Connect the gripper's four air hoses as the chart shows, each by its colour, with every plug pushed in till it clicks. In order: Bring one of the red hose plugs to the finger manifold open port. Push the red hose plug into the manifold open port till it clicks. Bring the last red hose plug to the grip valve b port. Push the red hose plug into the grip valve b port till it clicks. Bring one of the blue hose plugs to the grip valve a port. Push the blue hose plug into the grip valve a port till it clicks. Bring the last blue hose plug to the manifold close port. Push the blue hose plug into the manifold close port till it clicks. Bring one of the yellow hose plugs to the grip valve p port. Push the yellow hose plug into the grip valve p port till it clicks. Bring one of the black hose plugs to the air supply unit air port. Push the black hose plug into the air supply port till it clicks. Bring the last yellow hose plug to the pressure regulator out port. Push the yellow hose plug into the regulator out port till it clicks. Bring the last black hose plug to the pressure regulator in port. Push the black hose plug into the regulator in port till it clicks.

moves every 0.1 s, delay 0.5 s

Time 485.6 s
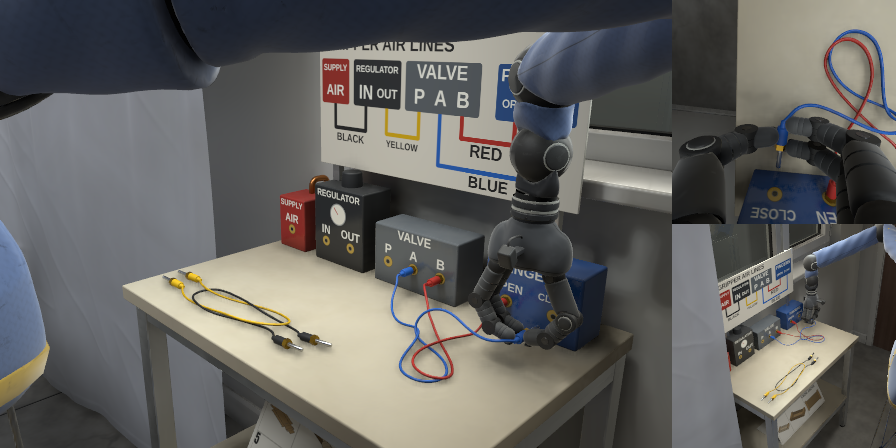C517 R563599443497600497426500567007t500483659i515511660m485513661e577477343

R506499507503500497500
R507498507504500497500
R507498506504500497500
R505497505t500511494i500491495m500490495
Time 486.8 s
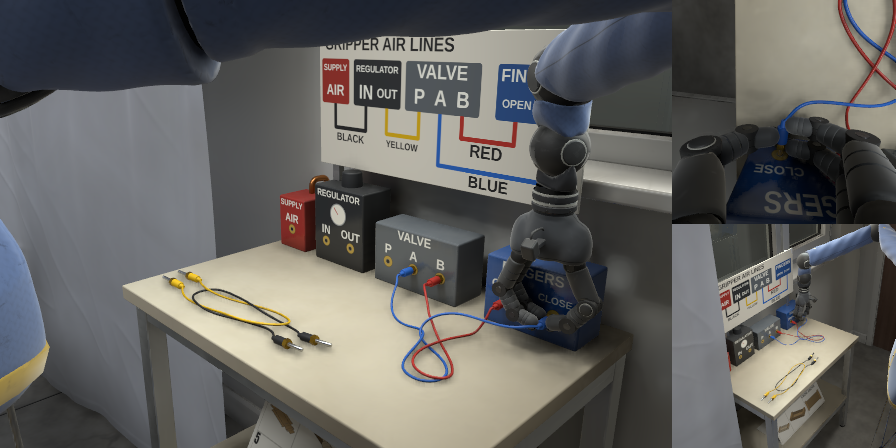C517 R573599453501600502426500567006t500483659i515511660m485513661e577476350

R494500495t500497500i500508500m500506499
R492501492t500496500i500508500m500506499
R491501491t500496500i500508500m500506499
Rt500497500i500506500m500503500
Rt500499500m500501500
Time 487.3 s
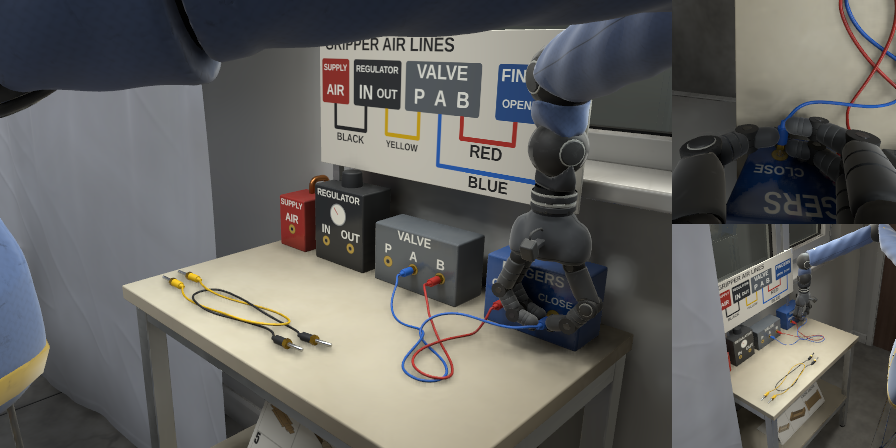C517 R573599453502600502426500567007t500483659i515511660m485513661e577476350

R498499499
Rt500501500
Ri500500501
hold
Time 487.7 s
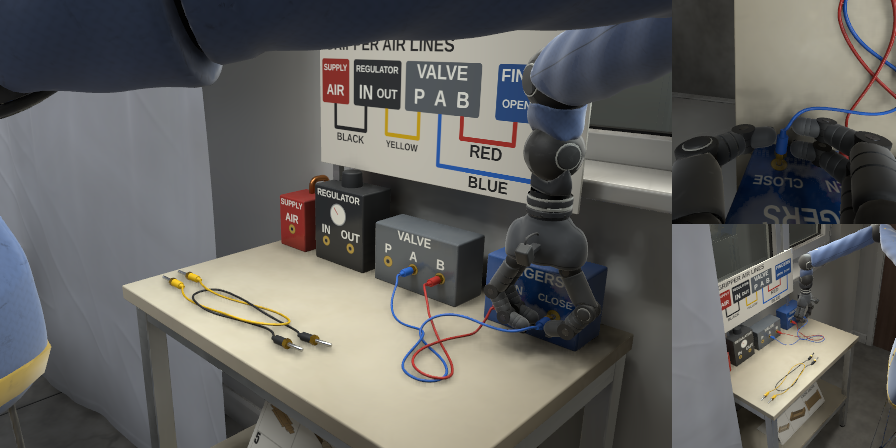C517 R571600450502600502426500567018t500479659i515520660m485519660e577477348

Rt500505500i500496500m500495500
Ri500495500
Ri500495500
Rt500498500i500495500m500495500
Ri500494499m500495500
Ri500494499m500501500
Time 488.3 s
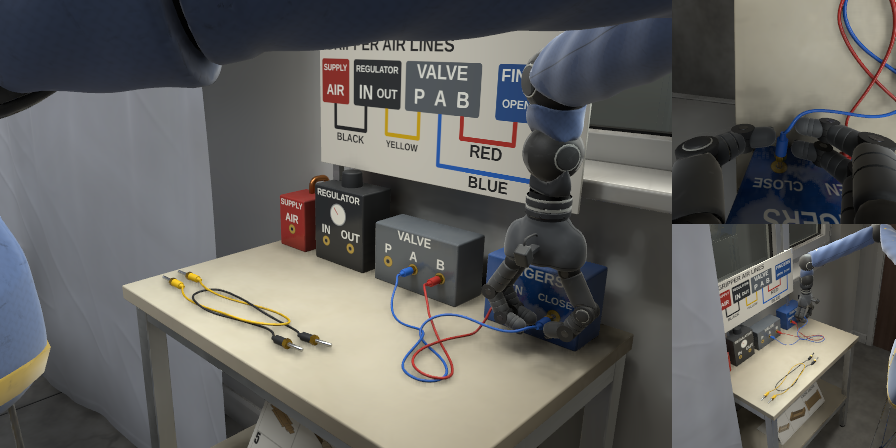C517 R570600450502600502426500567019t500479659i515522660m485520660e577477347

Ri500494500m500502500
Ri500495500
Ri500494500
Ri500494499
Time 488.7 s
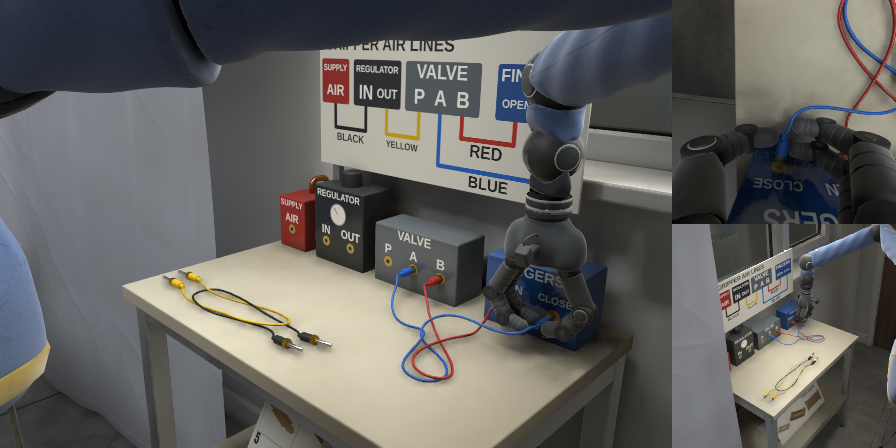C517 R570600450502600502426500567012t500482659i515518661m485515660e577477347

Ri500494499
Ri500497499
Rt500505498i500496498m500497499
Rt500509496i500494496m500494497
